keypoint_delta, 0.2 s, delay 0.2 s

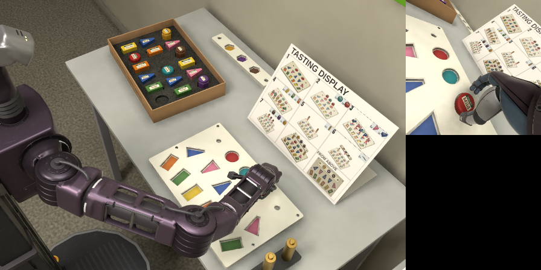R 180 1083 672, 1 100 1, 46 -1 89, 47, tips 12 8 104, 20 68 105, 5 68 106, -8 35 47, -18 35 43. Base. Camera 1119, 0 78 62, 100 0 0

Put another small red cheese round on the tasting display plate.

R460436533497500490506500508t500496500i500507500m500506500r500499506l500499505 B500500500
